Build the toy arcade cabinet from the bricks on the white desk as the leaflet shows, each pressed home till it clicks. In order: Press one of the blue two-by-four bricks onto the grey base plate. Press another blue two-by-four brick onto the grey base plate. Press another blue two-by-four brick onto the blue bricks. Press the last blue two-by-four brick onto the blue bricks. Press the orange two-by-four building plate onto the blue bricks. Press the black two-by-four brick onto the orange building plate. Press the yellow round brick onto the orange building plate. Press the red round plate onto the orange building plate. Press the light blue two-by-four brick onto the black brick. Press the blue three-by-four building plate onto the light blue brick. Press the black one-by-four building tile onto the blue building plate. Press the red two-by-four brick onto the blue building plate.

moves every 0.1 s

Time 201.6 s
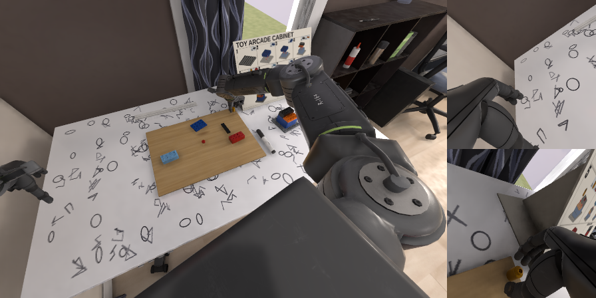C555 R512637411500600500552500585032t512517605i520562606m506562606r492534556l482533550e549559342 L391595291500600500569500427081t512508604i520414605m505413605r491466555l482467550e380536204 E467555

hold
hold
R501500499t500506500i500493500m500494500
hold
R501500499t500505500i500492500m500494500
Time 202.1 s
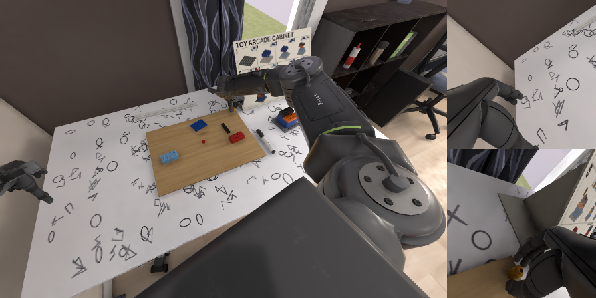C555 R513637411500600500552500585023t513521605i520556606m506557606r492534556l482533550e549559342 L391595291500600500569500427081t512508604i520414605m505413605r491466555l482467550e380537204 E467555

Rt500505500i500492500m500494500
Rt500504500i500493500m500494500
Rt500505500i500492499m500494500
R501499499t500505500i500492499m500494499
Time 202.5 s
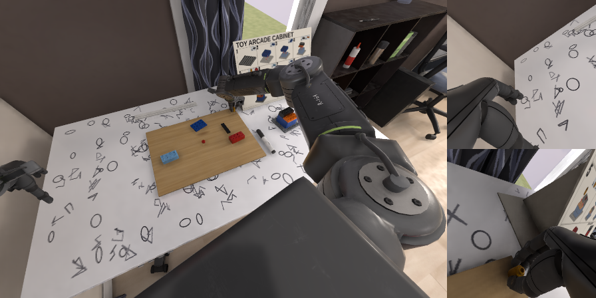C555 R513637411500600500552500585011t513526605i520548606m506551606r492534556l482533550e549559342 L391595291500600500569500427081t512508604i520414605m505413605r491466555l482467550e380537204 E467555

Rt500502499i500497499m500498499r500500499
Rt501511496i499495497m499495497r500500498l501500499
Rt502520493i498492496m499492496r500500497l501500498
Rt503524491i497490496m499490495
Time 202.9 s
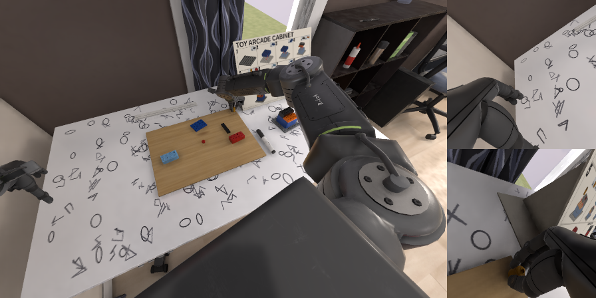C555 R513637411500600500552500585007t513527604i520545605m505549605r492534554l482533549e549559342 L391595291500600500569500427081t512508604i520414605m505413605r491466555l482467550e380537204 E467555

Rt502522491r500500497l500500498
Ri497490496m500488494l500500498
Rm500488494r500500498
Rt502520492r500500498l500500498
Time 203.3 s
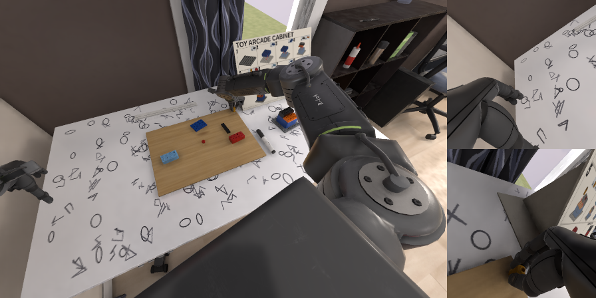C555 R513637411500600500552500585006t513528604i519545605m506550605r492534551l482533546e549559342 L391595291500600500569500427081t512508604i520414605m505413605r491466555l482467550e380537204 E467555

hold
Rr500500498l500501498
hold
hold
Rr500501499l500501499
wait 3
R500496499r499501499l500500499
R501491499
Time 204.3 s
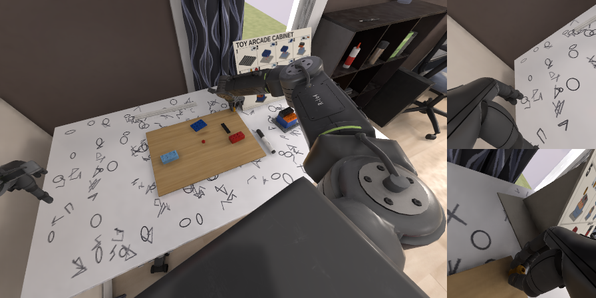C555 R513637411500600500552500585007t513528604i519545605m506550605r492535548l482535543e549559342 L391595291500600500569500427081t512508604i520414605m505413605r491466555l482467550e380537204 E467555

R501484498
R503478497
R508473492500501500500
R514471486500502500500
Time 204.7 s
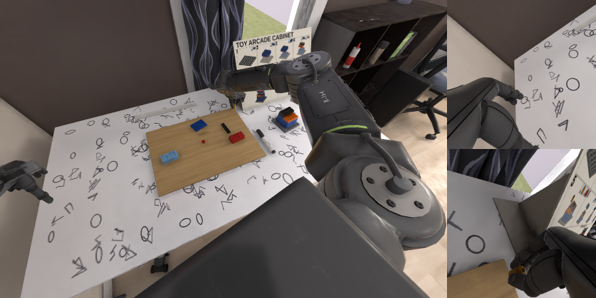C555 R513632410500600500552500585007t513528604i519545605m506550605r491535547l481535543e553555342 L391595291500600500569500427081t512508604i520414605m505413605r491466555l482467550e380537204 E467555

R524473479500503500500
R534478474500504500500e540483491 Le500499501
R542484473499505500500
R546488474499506500500
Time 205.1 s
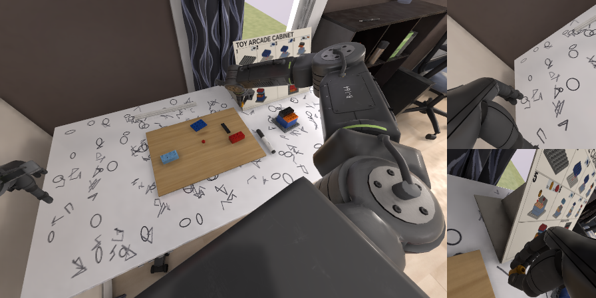C555 R523623403500600501555500583006t513528604i519545605m506550605r491535547l481535543e566550339 L391595291500600500569500427081t512508604i520414605m505413605r491466555l482467550e380536204 E467555

R549493476499506500500
R551496478499506499500
R551499479499506499500
R550500480499506500500t501521492i499491497m498487494r500501499
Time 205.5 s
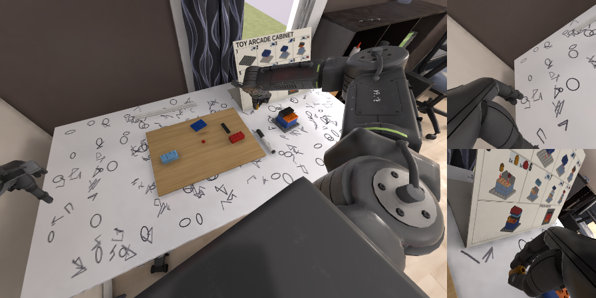C555 R539621396500600500561500579006t513528604i519545605m506550605r491535547l481535543e581549333 L391595291500600500569500427081t512508604i520414605m505413605r491466555l482467550e379536204 E467555

R549499482500506500500
R547498484500505500500
R544497485
R540497486t501518492i498496498m501485492
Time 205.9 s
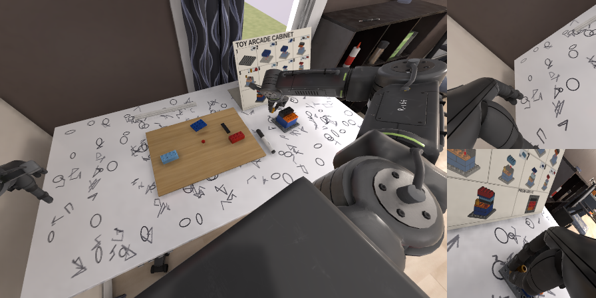C555 R555621390500600500565500576002t513531604i520541605m503551606r491536547l481535542e593551324 L391595291500600500569500427081t512508604i520414605m505413605r491466555l482467550e379536204 E467555

R535497487500501500500
R531498488
R528501489
R524503490t500516493m501485492
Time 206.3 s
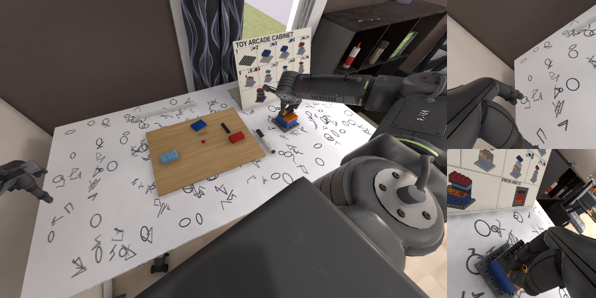C555 R566621387499600500566500575002t513532603i520542605m503551606r491536547l481535542e601552316 L391595291500600500569500427081t512508604i520414605m505413605r491466555l482467550e379536204 E467555

R519506492
R513508494
R507508497t499516494m501483491
R503507498
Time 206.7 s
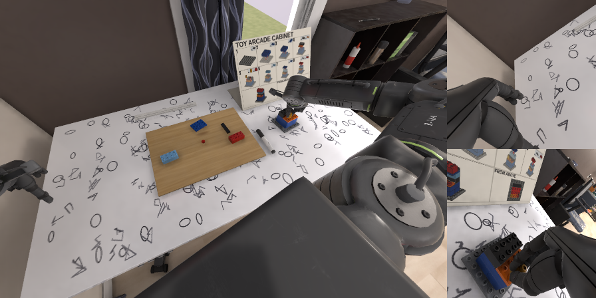C555 R571623385500600500566500575003t513532603i520542605m505552606r491536547l481535542e604553313 L391595291500600500569500427081t512508604i520414605m505413605r491466555l482467550e379536204 E467555

R500504499m499485492
Rt503517493i499500500
Rt505515494i500503501m497482491
hold
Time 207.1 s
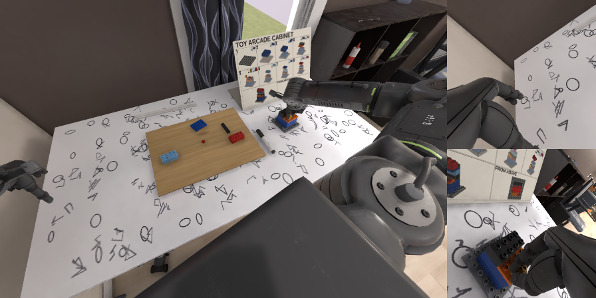C555 R571624385500600500566500575003t511531603i519540604m506553606r491536547l481535542e603553313 L391595291500600500569500427081t512508604i520414605m505413605r491466555l482467550e379536204 E467555

Rt502511496i501503501m499486493
Ri500501500m495485492
Ri500498499
Rt502512496i498493497
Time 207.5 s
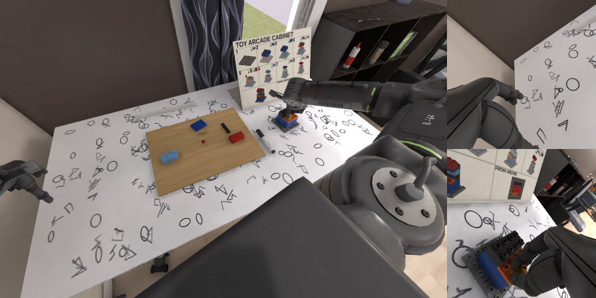C555 R571624385500600500566500575003t512531603i519543604m506550605r491536547l481535542e603553313 L391595291500600500569500427081t512508604i520414605m505413605r491466555l482467550e379536204 E467555

hold
hold
R500499498504500499500
R500499497508500499500
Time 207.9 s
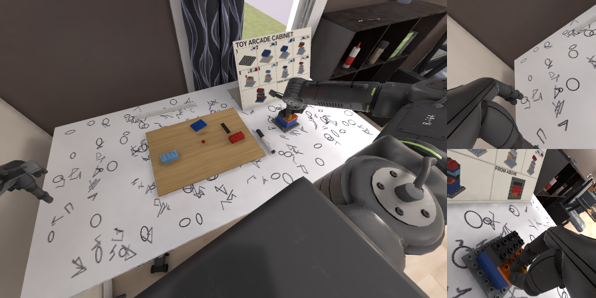C555 R571624385500600501566499575001t512531604i518539603m506550605r491536547l481535542e603553313 L391595291500600500569500427081t512508604i520414605m505413605r491466555l482467550e379536204 E467555

R500500496511500499500
R500501496512500499500
R500501496513500499500
R500501496512500498500
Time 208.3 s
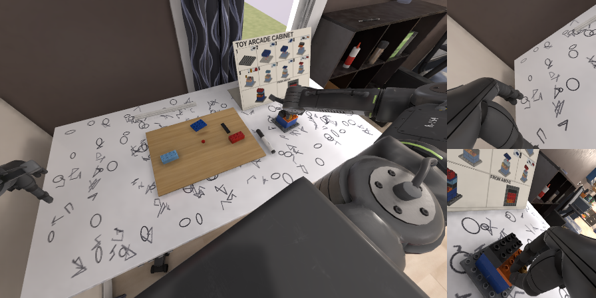C555 R571625384501599514566489574001t512531604i518539603m506550605r491536547l481535542e605553311 L391595291500600500569500427081t512508604i520414605m505413605r491466555l482467550e379536204 E467555

R500500497509500499500
R500500498
hold
hold
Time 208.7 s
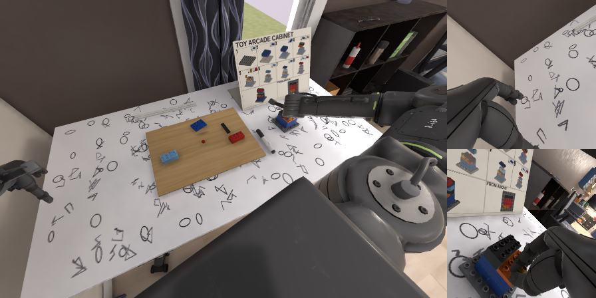C555 R571625384502598522566482573001t513531604i518539603m506550605r491536547l481535542e605554310 L391595291500600500569500427081t512508604i520414605m505413605r491466555l482467550e379536204 E467555

hold
R499499499
R498500499
hold
R499501499
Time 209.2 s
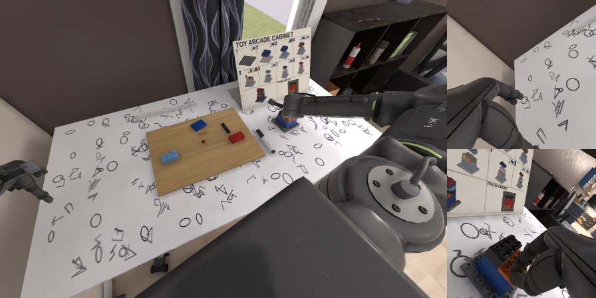C555 R571625384502598522566482573001t513531604i518539603m506550605r491536547l481535542e605554311 L391595291500600500569500427081t512508604i520414605m505413605r491466555l482467550e379536204 E467555

R501501500
R501501500
hold
R500500499
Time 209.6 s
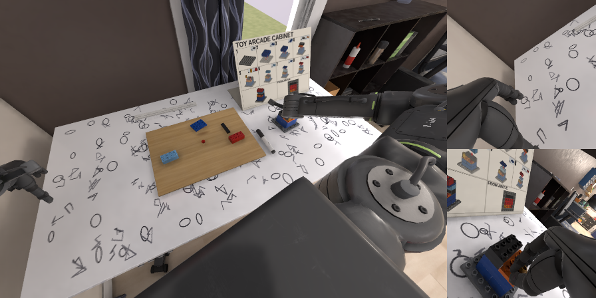C555 R571626384502598522566482573001t513531604i518539603m506550605r491536547l481535542e605554311 L391595291500600500569500427081t512508604i520414605m505413605r491466555l482467550e379536204 E467555

hold
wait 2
R500501499
R500502498
R500504498t502512496
